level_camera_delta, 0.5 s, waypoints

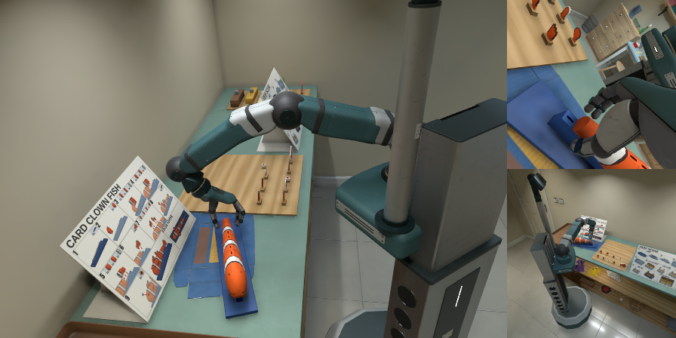R -152 738 899, 2 98 -18, 99 1 17, 45, tips 15 16 125, 24 77 126, 7 77 126. Base. Camera 1637, -5 52 85, 100 9 0

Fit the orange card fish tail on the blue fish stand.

R505455495491486507499t500500500i500500500m500500500 B500500500
